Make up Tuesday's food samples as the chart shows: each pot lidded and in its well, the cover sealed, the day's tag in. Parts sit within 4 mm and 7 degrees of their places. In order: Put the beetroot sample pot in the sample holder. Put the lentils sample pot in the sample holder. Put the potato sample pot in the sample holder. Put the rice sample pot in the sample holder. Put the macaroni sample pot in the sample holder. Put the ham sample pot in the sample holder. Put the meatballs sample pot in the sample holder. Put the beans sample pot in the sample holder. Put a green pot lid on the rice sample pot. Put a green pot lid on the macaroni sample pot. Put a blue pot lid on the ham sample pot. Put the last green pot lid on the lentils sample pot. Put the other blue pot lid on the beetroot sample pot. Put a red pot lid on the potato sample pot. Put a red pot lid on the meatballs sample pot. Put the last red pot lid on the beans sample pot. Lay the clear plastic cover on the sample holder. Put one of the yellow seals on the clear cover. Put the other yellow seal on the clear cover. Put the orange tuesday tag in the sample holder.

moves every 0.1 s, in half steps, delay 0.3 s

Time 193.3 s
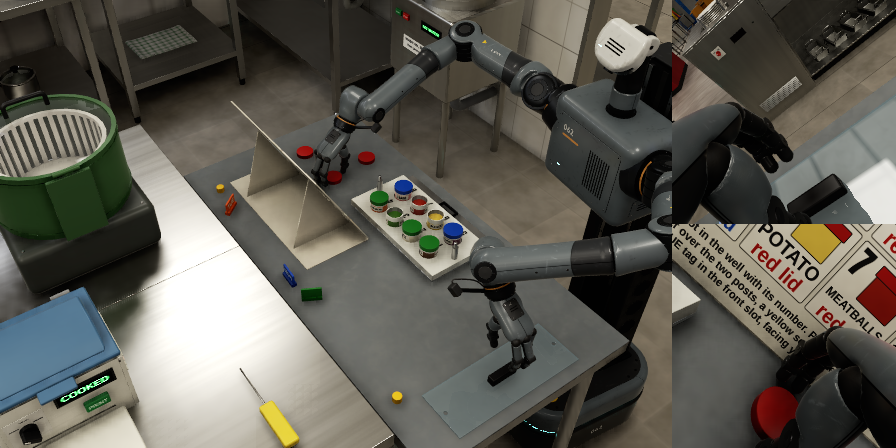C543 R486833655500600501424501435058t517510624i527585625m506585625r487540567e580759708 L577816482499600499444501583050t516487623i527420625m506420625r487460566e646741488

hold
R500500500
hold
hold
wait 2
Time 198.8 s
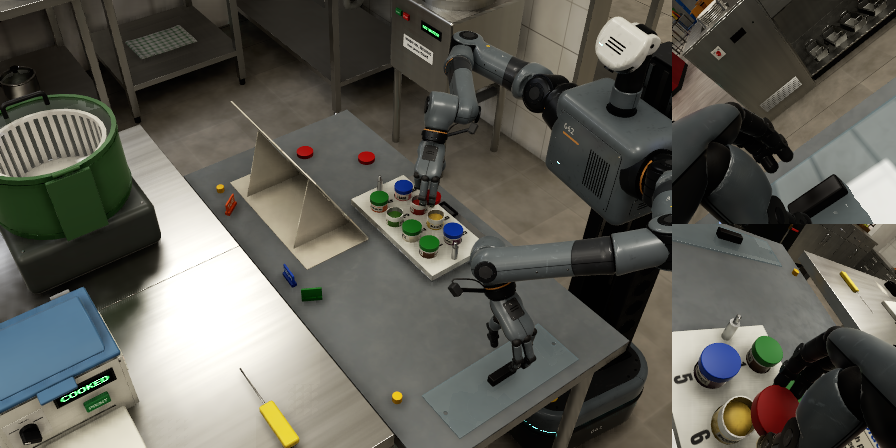C543 R549807601500600501465501406044t517516624i526576625m506576625r486543556e581773709 L577816482499600499444501583050t516487623i527420625m506420625r487460566e646741488

R513510486e524612395
R513512486502496501500e526582409
R510516491e524550440
R505526497e522526480
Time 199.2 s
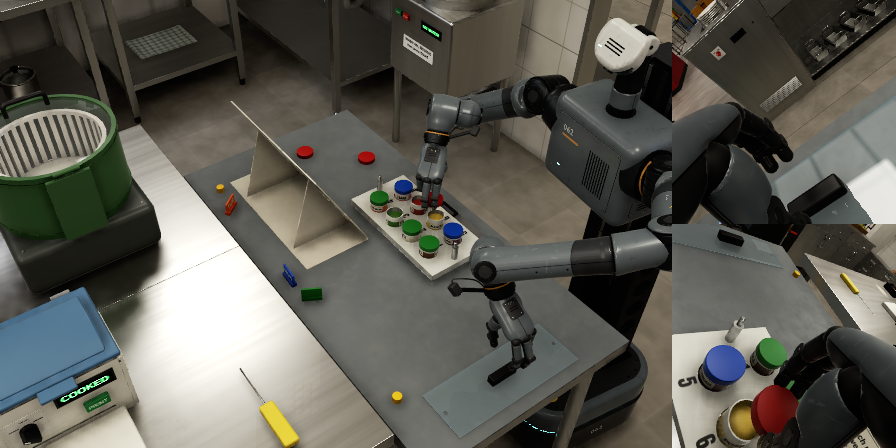C543 R551809600500600500465500406044t517516624i526576625m506576625r486543556e583812691 L577816482499600499444501583050t516487623i527420625m506420625r487460566e646741488

R502528499
R500522500
R500516500
R502510499
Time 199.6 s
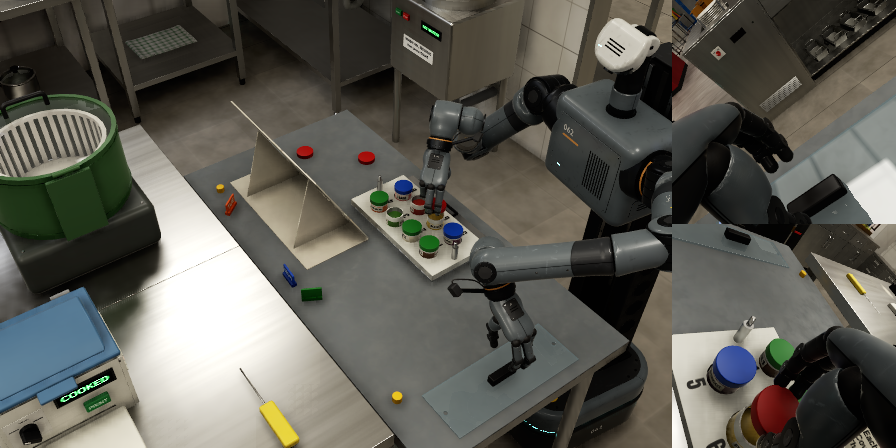C543 R552813599500600500466500406044t517516624i526576624m506576625r486543556e589825678 L577816482499600499444501583050t516487623i527420625m506420625r487460566e646741488

hold
hold
R500500500
R498502501498500494500
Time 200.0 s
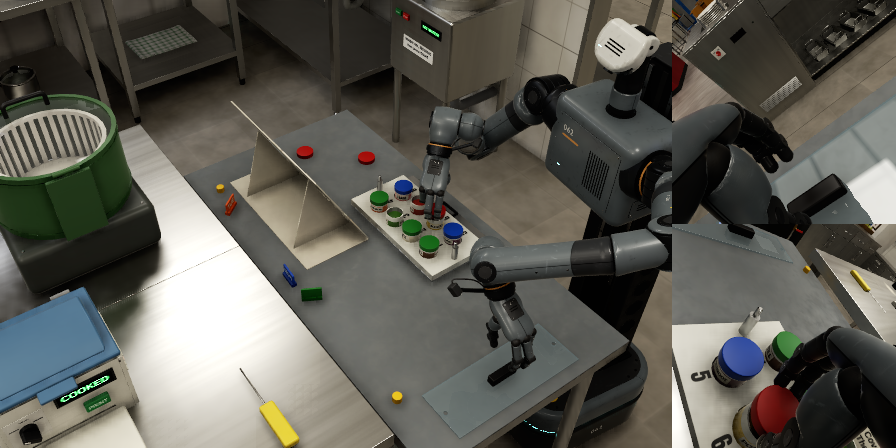C543 R552816599500600501467500406044t517516624i526576624m506576625r486543556e592826680 L577816482499600499444501583050t516487623i527420625m506420625r487460566e646741488

R497506503495500487500
R495508503494500483500
R497508503494500485500
R499506502
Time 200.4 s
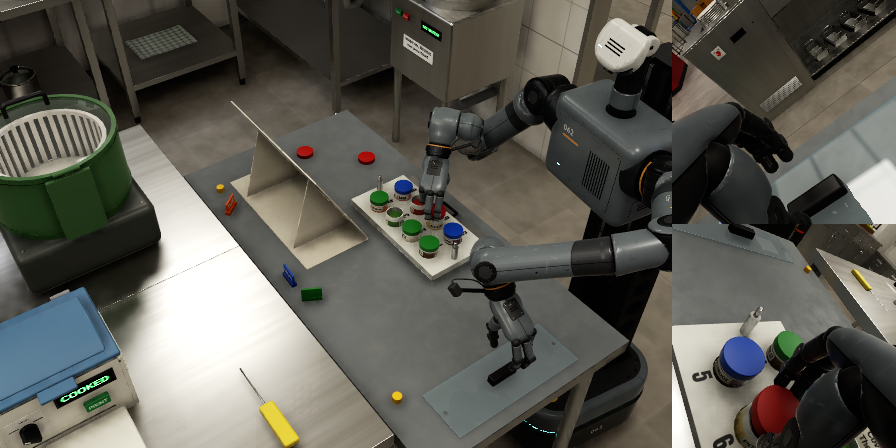C543 R552817599503600500467501406044t517516624i526576624m506576625r486543556e592826680 L577816482499600499444501583050t516487623i527420625m506420625r487460566e646741488

R500504500499500498500
R500502500
R502502499
R504502499501500504500
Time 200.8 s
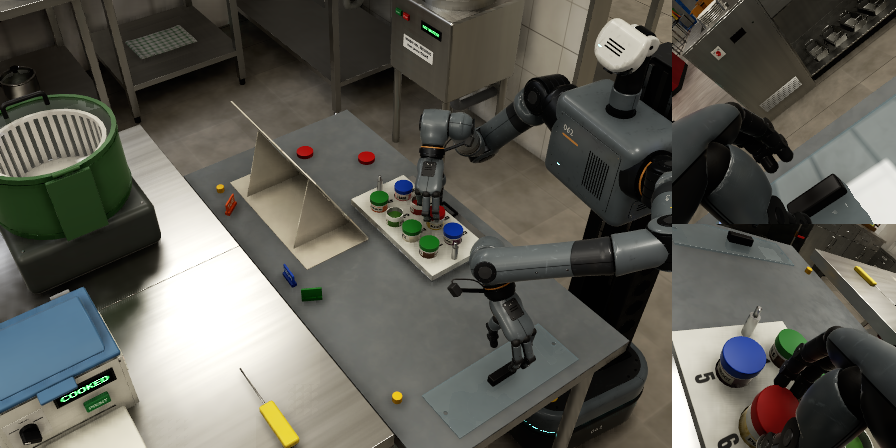C543 R552819599511599496467500406044t517516624i526576624m506576625r486543556e593828679 L577816482499600499444501583050t516487623i527420625m506420625r487460566e646741488

R506500498502500508500
R506500498504500509500
R504504499504500509500
R502506499503500510500
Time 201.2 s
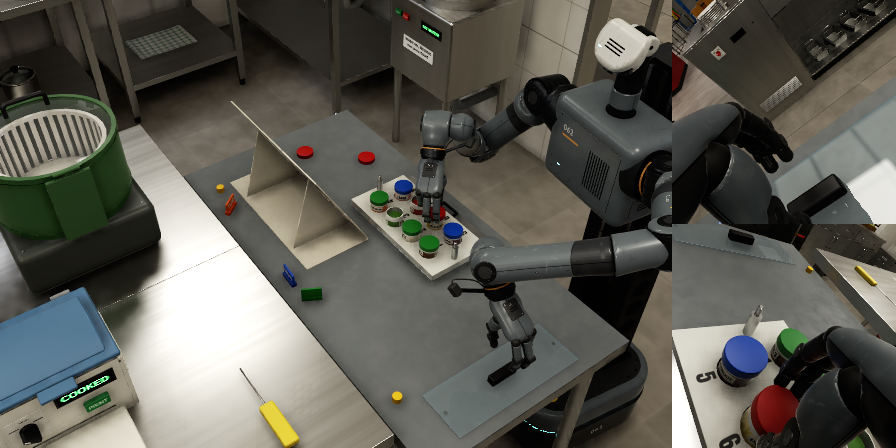C543 R552819599509600497467500406044t517516624i526576624m506576625r486543556e594828679 L577816482499600499444501583050t516487623i527420625m506420625r487460566e646741488

R502506499502500508500
R500506500
R500506500
R499508498
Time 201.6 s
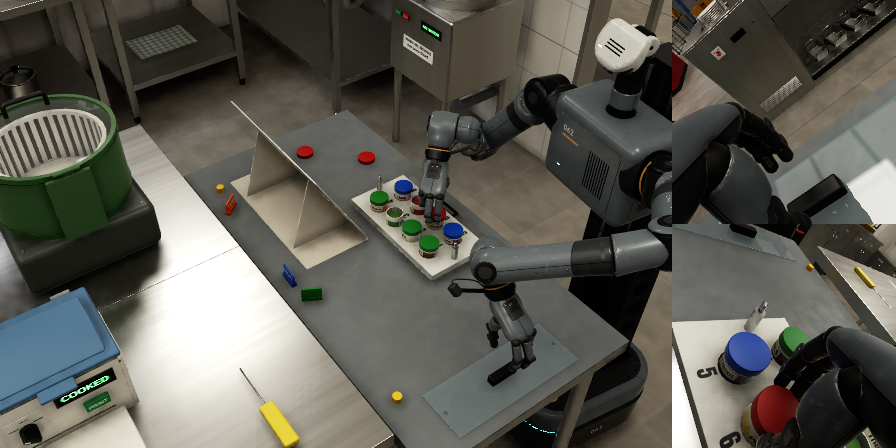C543 R553820599502600499467500406044t517516624i526576624m506576625r486543556e594827681 L577816482499600499444501583050t516487623i527420625m506420625r487460566e646741488

R499508498
R500508500
R502508499
R502508499t501511499i500496500
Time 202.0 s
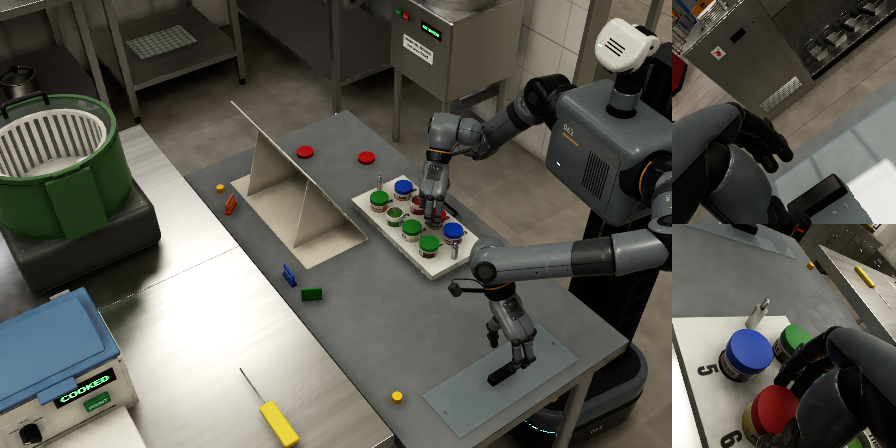C543 R553821599501600500467500406044t517516624i526576624m506576625r486543556e595827681 L577816482499600499444501583050t516487623i527420625m506420625r487460566e646741488

R500500500500500500500m500495499
hold
hold
hold
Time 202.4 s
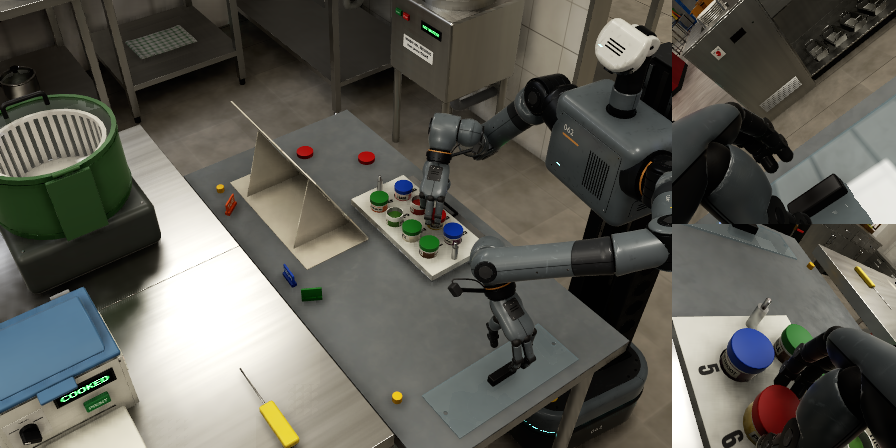C543 R553821599501600500467500406044t517516624i526576625m506576625r486543556e595827682 L577816482499600499444501583050t516487623i527420625m506420625r487460566e646741488

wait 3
Rt501505500i500498500m500498500
Rt500499500i500501500m500501500
hold
Rt500498500i500502500m500502500
Rt500498500i500502500m500502500
Rt500497500i500504500m500503500
Rt500495500i501506500m500506500r500499504
Rt500497500r500499505
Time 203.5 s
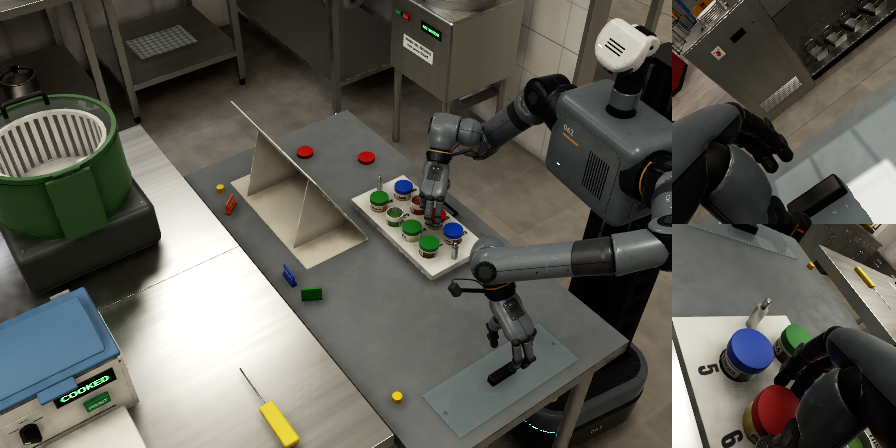C543 R553821599501600500467500406047t517514624i526577625m506577625r486543556e595827682 L577816482499600499444501583050t516487623i527420625m506420625r487460566e646741488

Rr500500506
Rm500501500r500499506
R500486500
R502466499r500499504
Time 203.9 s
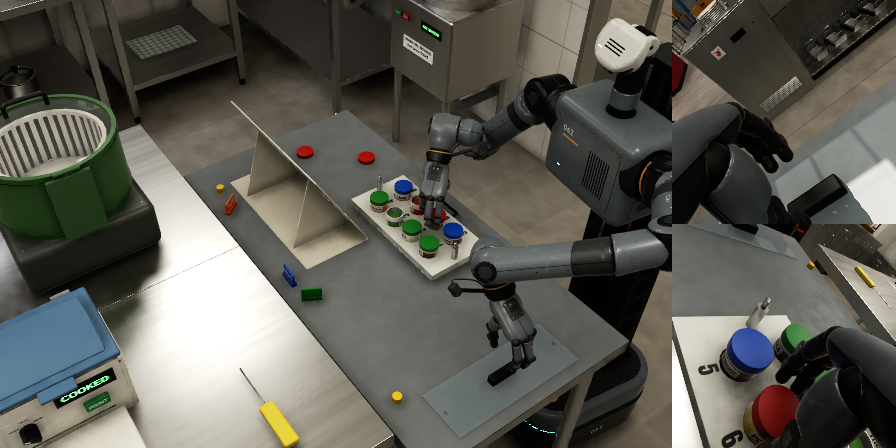C543 R553821599501600500467500406057t517510624i527583625m506583625r487542560e595827682 L577816482499600499444501583050t516487623i527420625m506420625r487460566e646741488

R496448509e471494476
R488438524500502500500e470494471
R476452543500506500500e477482506
R463478563502510499500t500499500i500501500m500501500e493464560
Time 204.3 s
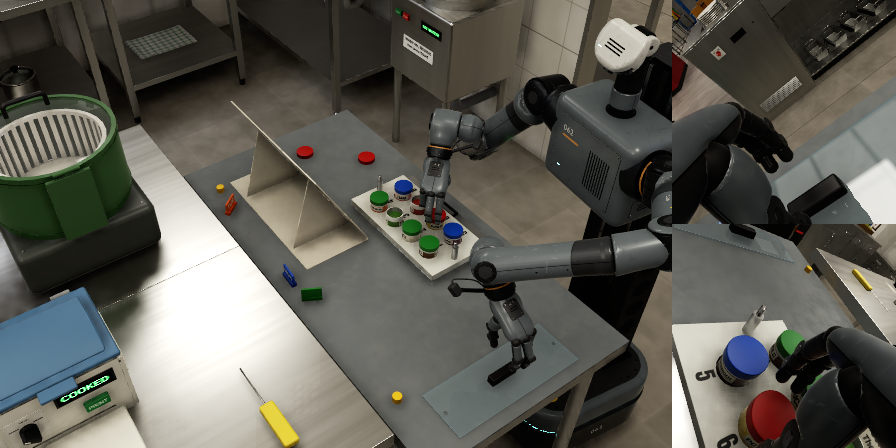C543 R553817599501600500467500406058t517509624i527584625m506584625r487541566e593826681 L577816482499600499444501583050t516487623i527420625m506420625r487460566e646741488

R456496577502510499500t500497500i500503500m500503500e511464574
R455500582500510500500e524476560
R455502582500512500500e527476557
R455502582500512500500m500501500e527480547
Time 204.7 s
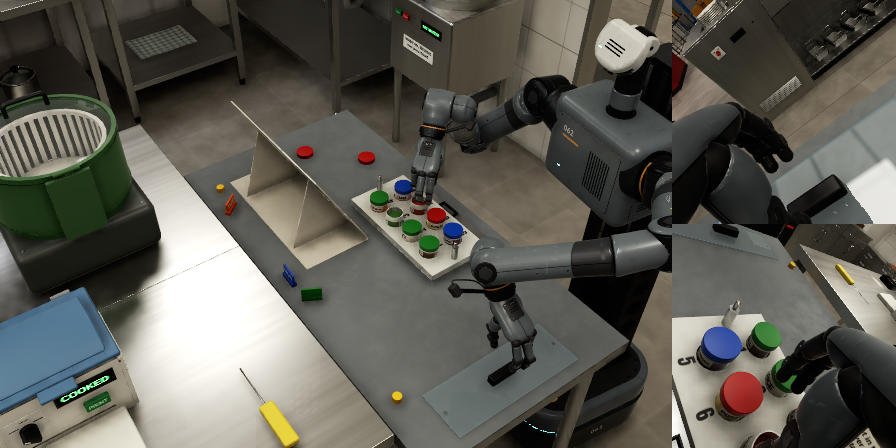C543 R547809610501600500462501408058t517509624i527584625m506584625r487541567e589823683 L577816482499600499444501583050t516487623i527420625m506420625r487460566e646741488

R457500581500510500500
R455500582500510500500
R456500584502510501500
R457502583502510501500
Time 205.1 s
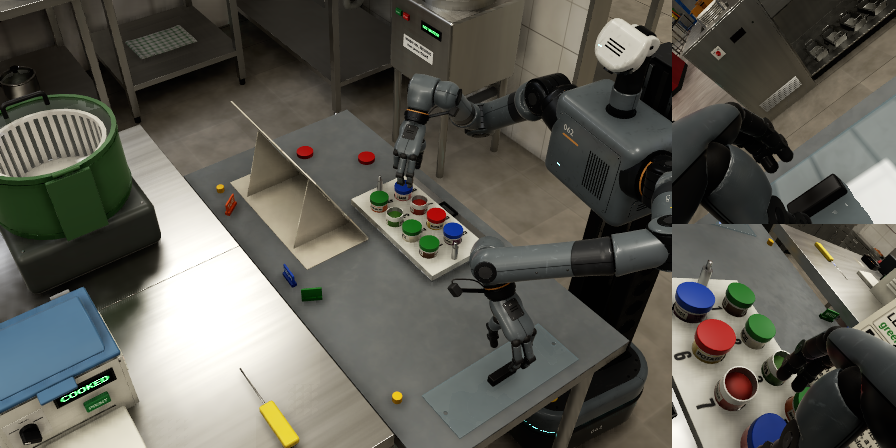C543 R537809627501600500455500411063t517507624i527587625m506587625r487541567e595818695 L577816482499600499444501583050t516487623i527420625m506420625r487460566e646741488

R457504581502512499500
R455502582502512499500
R453500582502510501500
R453500580502510501500
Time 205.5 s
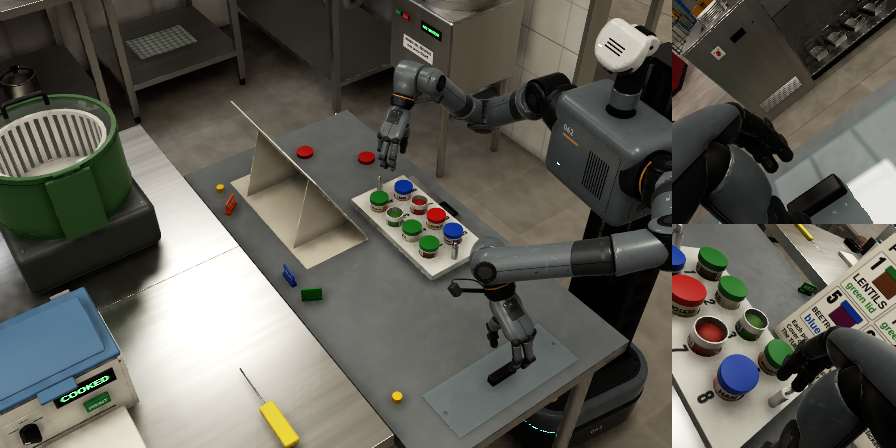C543 R528809645501600500448500415063t517507624i527587625m506587625r487541567e598817699 L577816482499600499444501583050t516487623i527420625m506420625r487460566e646741488

R453502580501512502500
R455504580501512502500
R462524570502508499500
R474552550502506499500
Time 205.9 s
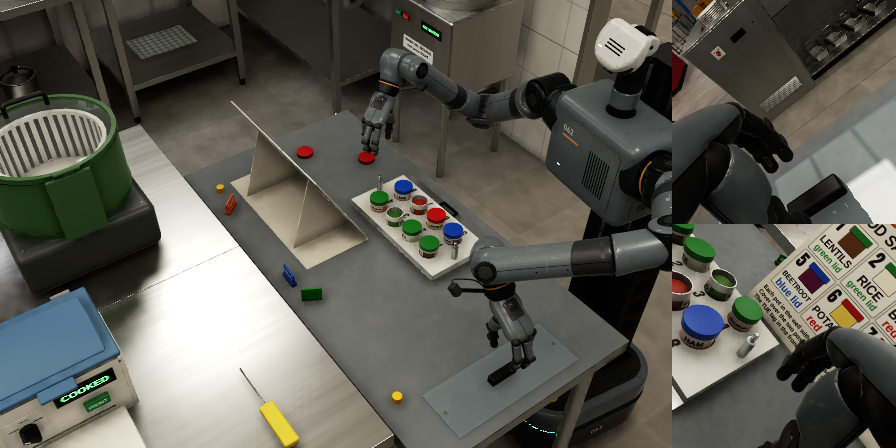C543 R518809663501600500441501419063t517507624i527587625m506587625r487541567e598814702 L577816482499600499444501583050t516487623i527420625m506420625r487460566e646741488

R487570528
R496574509
R500564500
R502548499
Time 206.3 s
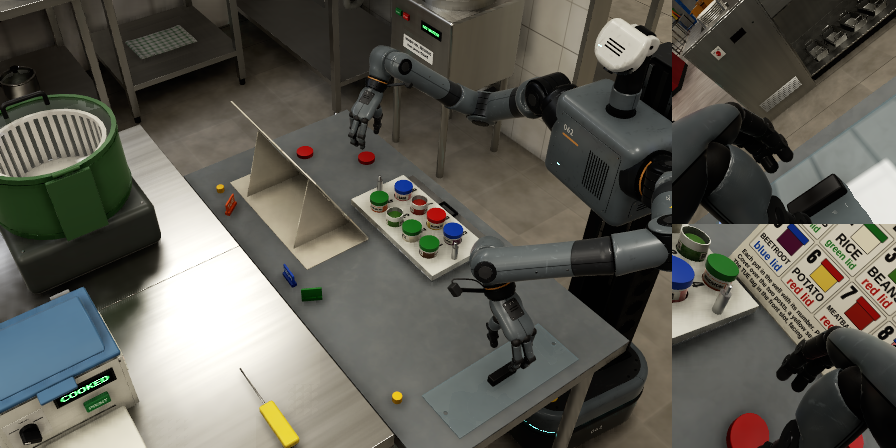C543 R511817676501600500437501423063t517507624i527587625m506587625r487541567e598813703 L577816482499600499444501583050t516487623i527420625m506420625r487460566e646741488

R500532500
R500524500
R500516500
R500512500
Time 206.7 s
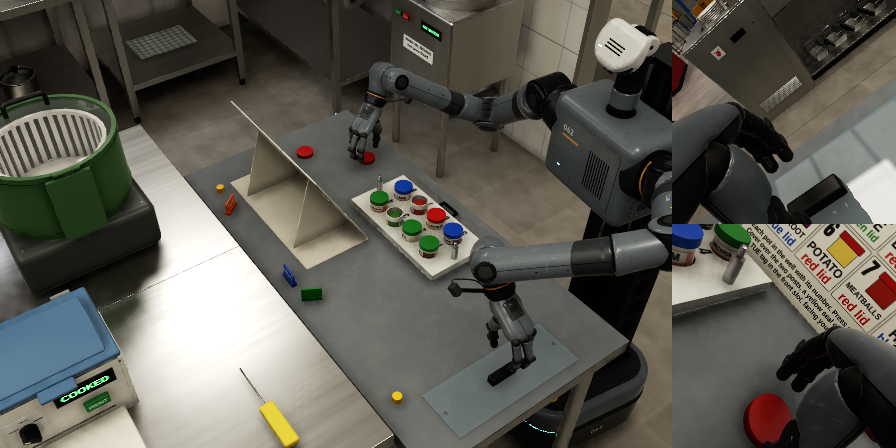C543 R511829677501600501437501423063t517507624i527587625m506587625r487541567e603817702 L577816482499600499444501583050t516487623i527420625m506420625r487460566e646741488

R500506500
hold
hold
Rt500502500i500497500m500497500
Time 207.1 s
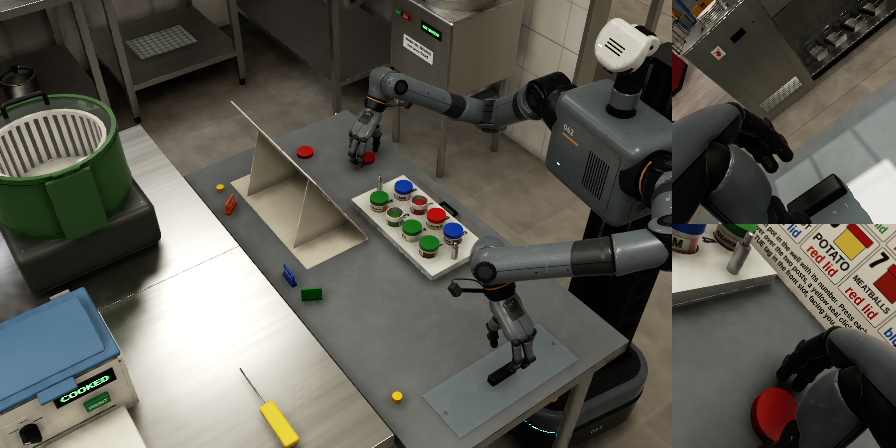C543 R510833677501600501437501423063t517507624i527587625m506587625r487541567e604818701 L577816482499600499444501583050t516487623i527420625m506420625r487460566e646741488

R501502502t500503500i500499500m500498500
R499504502t501513499i500494500m500494499r500500498
R499504502t501500500i500499500m500499500r500499500
R500502500t500508500i500494500m500495500r500500499
R502502499t500496500i500501500m500501500r500500501
R502504499
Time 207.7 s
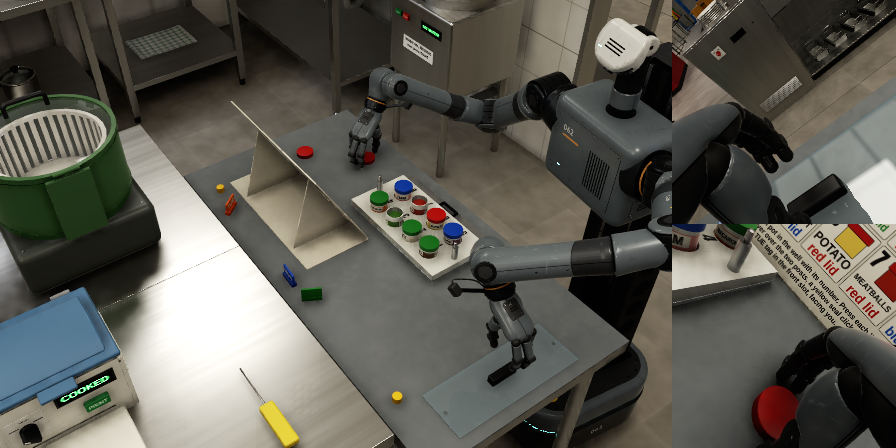C543 R510833677501600501437501423057t517510624i527585625m506584625r487541566e605818701 L577816482499600499444501583050t516487623i527420625m506420625r487460566e646741488

R500506500t500495500m500503500
R500500500t500496500i500503500
hold
Rt500499500
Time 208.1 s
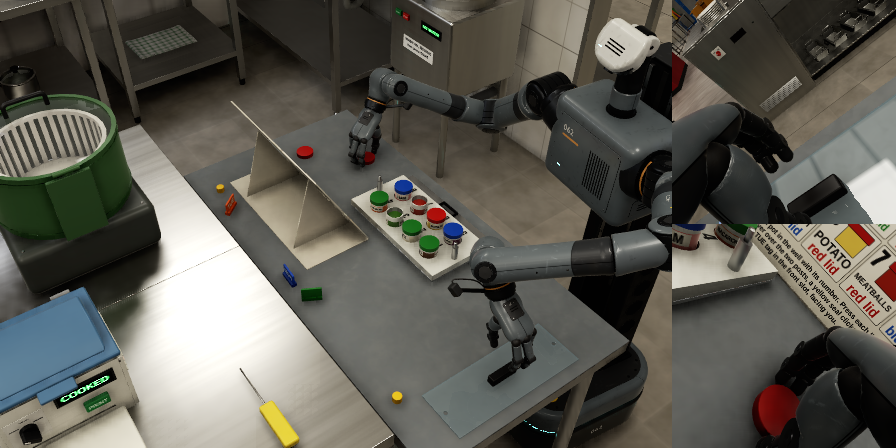C543 R511833677500600501437501423053t517512624i527582625m506582624r487540566e605818701 L577816482499600499444501583050t516487623i527420625m506420625r487460566e646741488

Rt500501500i500499500
Ri500499500
hold
Rt500504500i500497500m500496500
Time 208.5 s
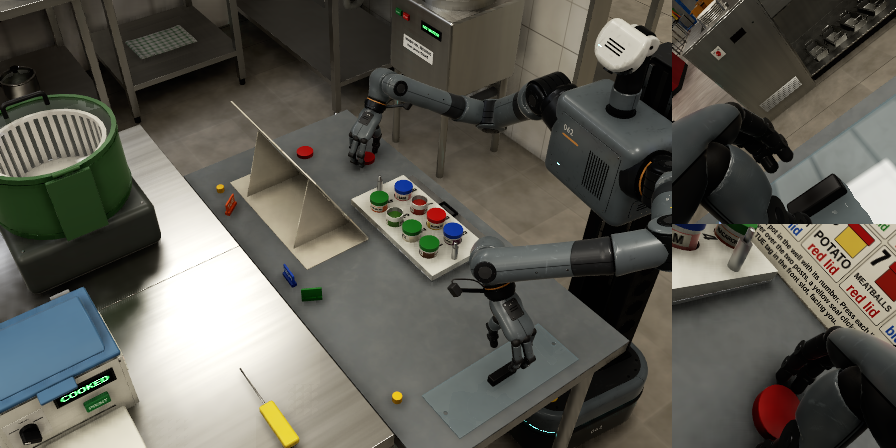C543 R511833677500600501437501423058t517509624i527584625m506584624r487541567e605818701 L577816482499600499444501583050t516487623i527420625m506420625r487460566e646741488

Rt500505500i500495500m500495500
hold
Rt500504500i500495500m500495500
Rt500504500i500495500m500495500
hold
Rt500507499m500497499
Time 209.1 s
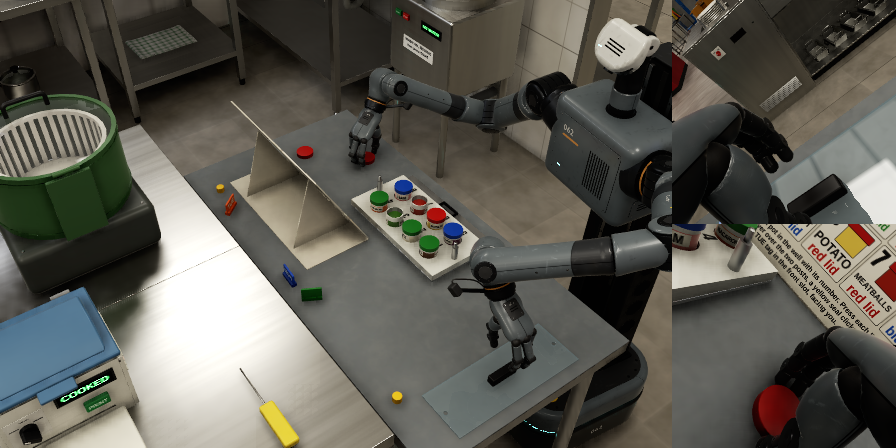C543 R511833677500600501437501423049t517514624i527580625m506579624r487541567e605818701 L577816482499600499444501583050t516487623i527420625m506420625r487460566e646741488

Rt501519497i499493499m500493498r500500497
Rt502527494i499489498m500489497
Rt502522495i499490498m500489497r500500497
Rt501520496i499489498m500488497r500500497
Rt501517497i499490499m500490498r500500497
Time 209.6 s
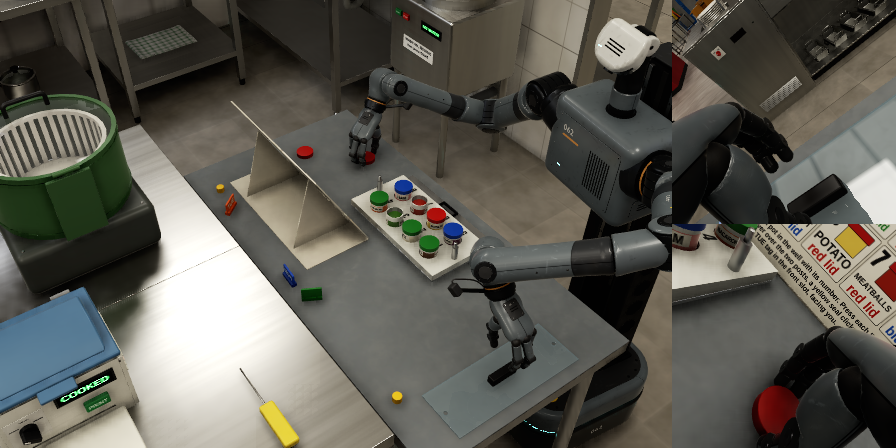C543 R510833677500600501437501423044t517516624i526577625m506577624r487541566e605818701 L577816482499600499444501583050t516487623i527420625m506420625r487460566e646741488

Rt501515498i499492499m500491498
Rt501513498i499493499m500492498r500500497
Rt501511499i500494499m500493499
Rt501510499i500495499m500494499r500501497
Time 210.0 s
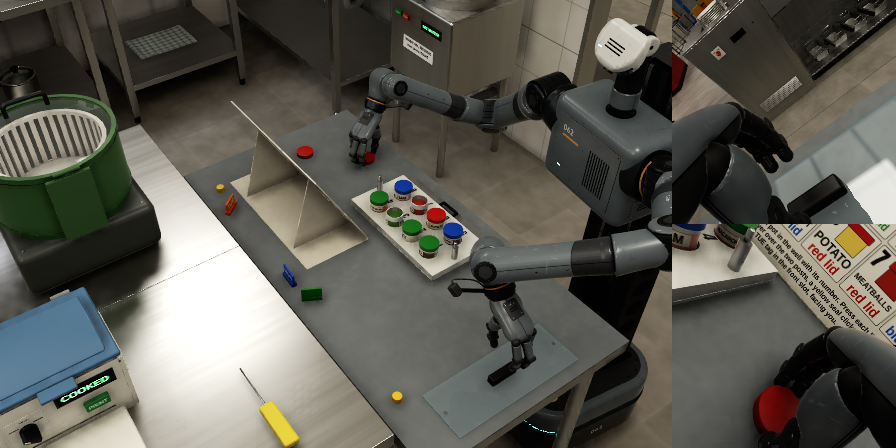C543 R511833677500600501437501423043t517517623i526576625m506577624r487541561e605818701 L577816482499600499444501583050t516487623i527420625m506420625r487460566e646741488

hold
Rt501510499r500501498
Rr500501499
R498496501t501511499r500501499
R498478501
R500454500
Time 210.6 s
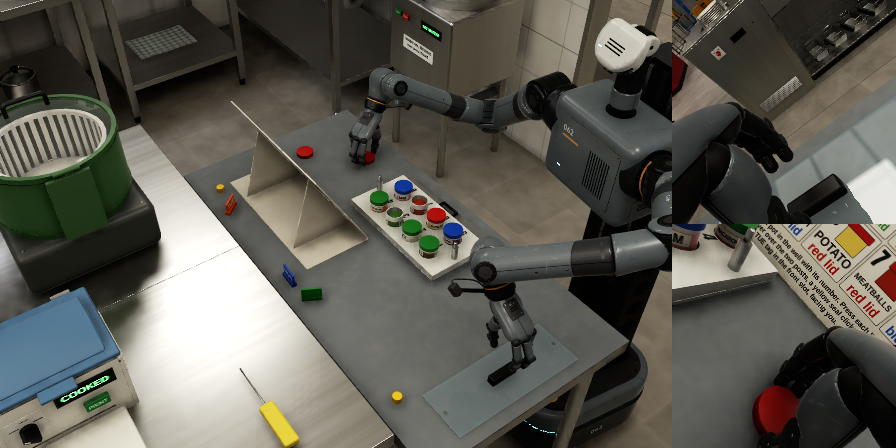C543 R511833677500600501437501423044t517516624i526576625m506577625r487542557e605818701 L577816482499600499444501583050t516487623i527420625m506420625r487460566e646741488

R499434498
R499424498
R505420495
R511424485
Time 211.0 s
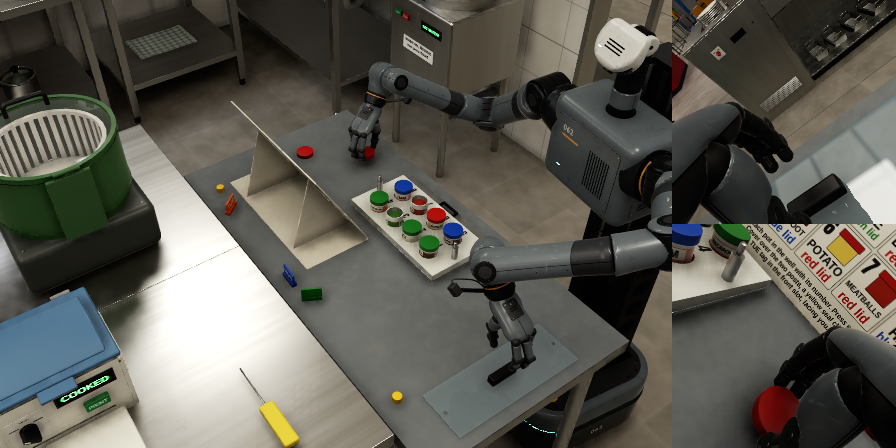C543 R510827677500600501437501423044t517516624i526576624m506577625r486543557e603817702 L577816482499600499444501583050t516487623i527420625m506420625r487460566e646741488

R523444461500494500500
R532462440500490500500
R537484426500488500500
R540496424500488500500
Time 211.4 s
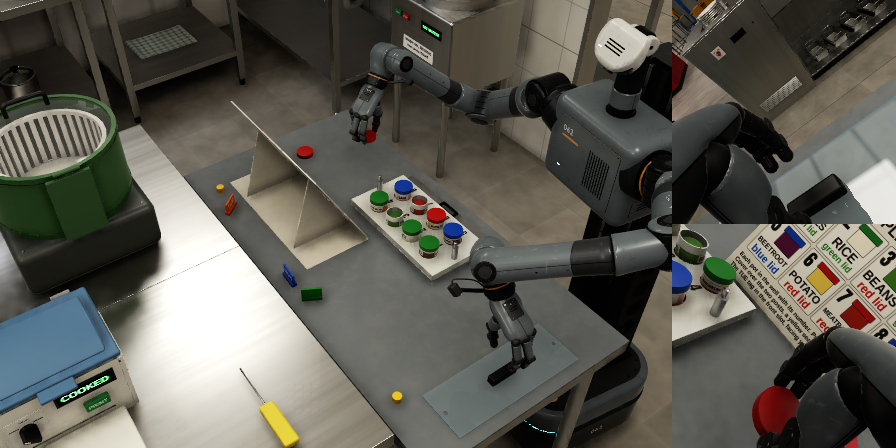C543 R512811675500600501437501422044t517516624i526576624m506577625r486543557e598812704 L577816482499600499444501583050t516487623i527420625m506420625r487460566e646741488

R540502424498488499500
R540502424498486499500
R538500424500486500500
R540500424500488500500
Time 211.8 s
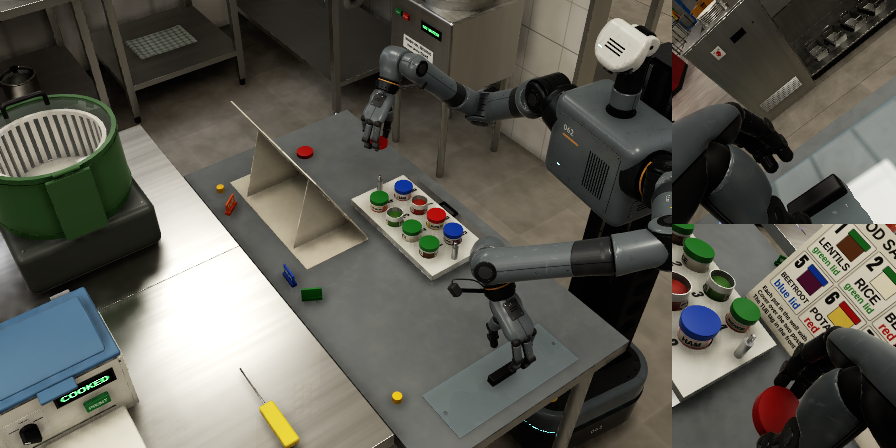C543 R520808659500600501444501417044t517516624i526576624m506577625r486543557e597812703 L577816482499600499444501583050t516487623i527420625m506420625r487460566e646741488

R540500424500488500500
R540500424498488501500
R540498424498488499500e485508481
R540498424499488498500e480506478
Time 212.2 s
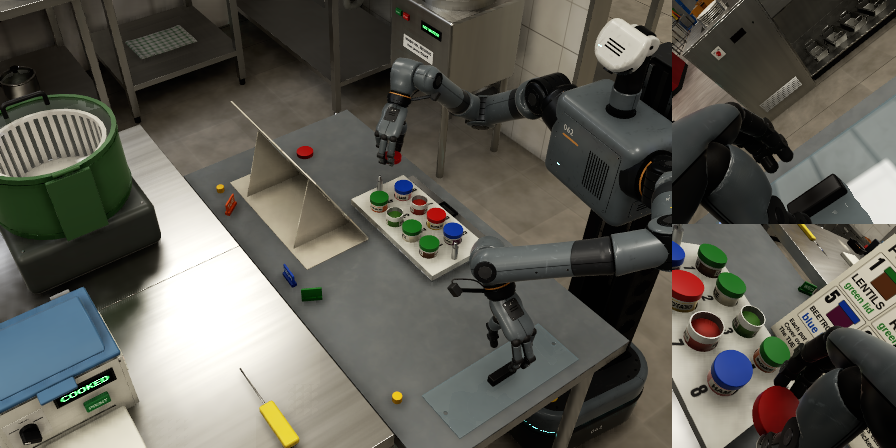C543 R528808642500600501452501412044t517516624i526576624m506577625r486543557e596814701 L577816482499600499444501583050t516487623i527420625m506420625r487460566e646741488

R540500424500488500500
R537504428498488501500
R534512440498490501500
R525522454500492500500
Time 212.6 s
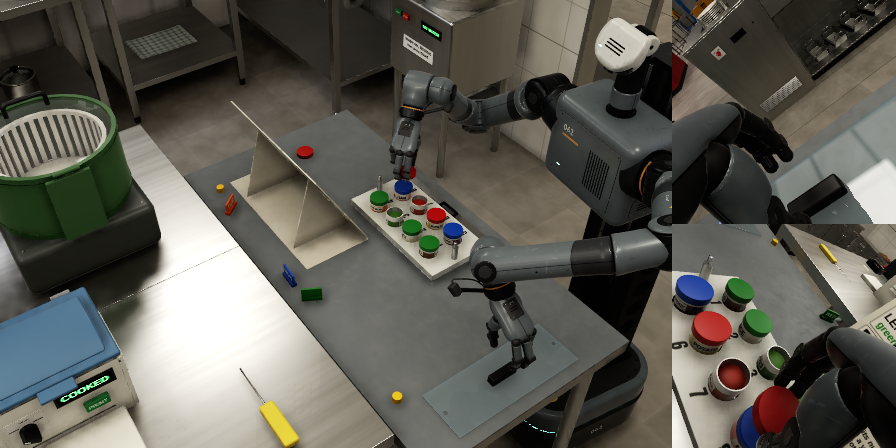C543 R537808626500600502460501408044t517516624i526576624m506577625r486543557e593815697 L577816482499600499444501583050t516487623i527420625m506420625r487460566e646741488

R514530476
R507530494
R502524501t502510499i500496500
R501518502
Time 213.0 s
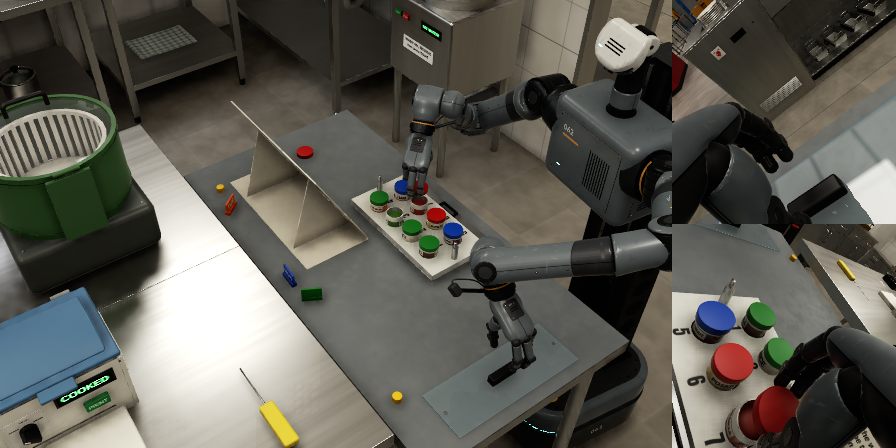C543 R543811614500600502467502406044t517516624i526576624m506577625r486543557e590815694 L577816482499600499444501583050t516487623i527420625m506420625r487460566e646741488

R500514500
R500510500
Rt500509499
hold
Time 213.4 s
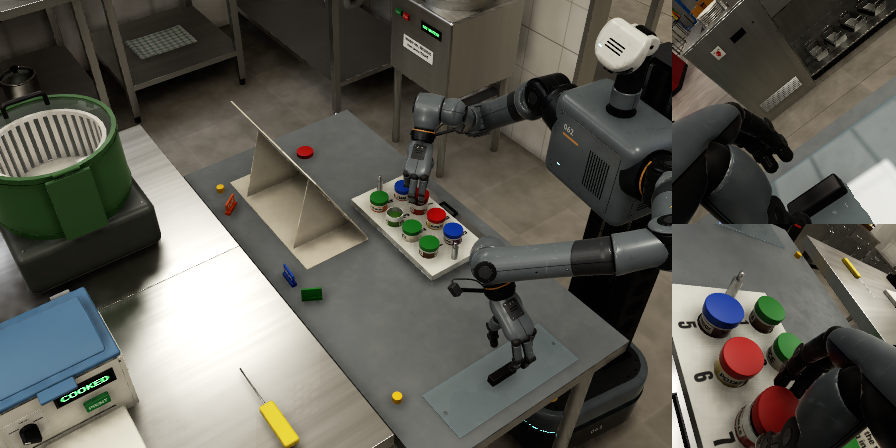C543 R543816614500600501467501406044t518516624i526576625m506577625r486543557e593817695 L577816482499600499444501583050t516487623i527420625m506420625r487460566e646741488

Rm500495499
hold
R498500501498500499500
R496500501496500491500
R494502502495500483500
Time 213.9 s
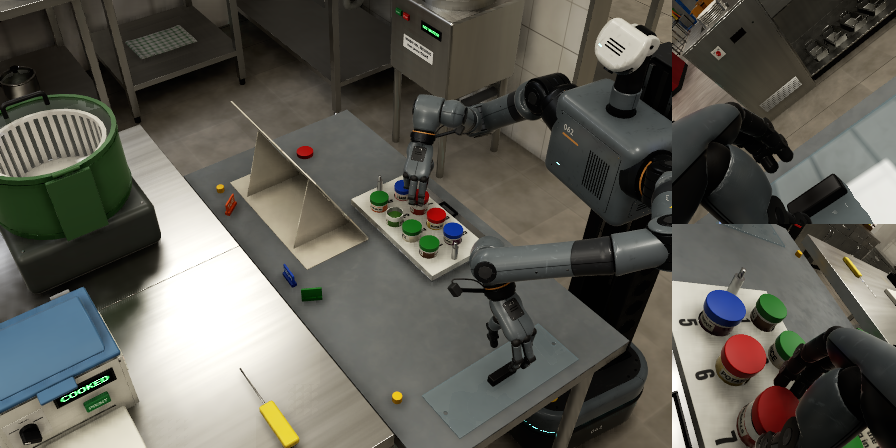C543 R543817614500600501467501406044t518516624i526576625m506577625r486543557e594817695 L577816482499600499444501583050t516487623i527420625m506420625r487460566e646741488

R494504502495500483500
R496506499495500489500
R500506500t500508499
R502504499
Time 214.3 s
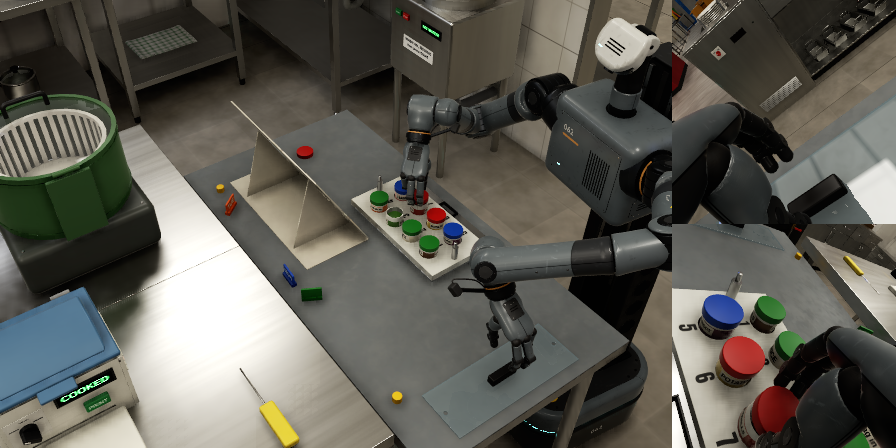C543 R543817614508600498467501406044t518516624i526576625m506577625r486543557e593818694 L577816482499600499444501583050t516487623i527420625m506420625r487460566e646741488

R504502499
R504502499502500501500
R504502499503500505500
R504502499503500510500
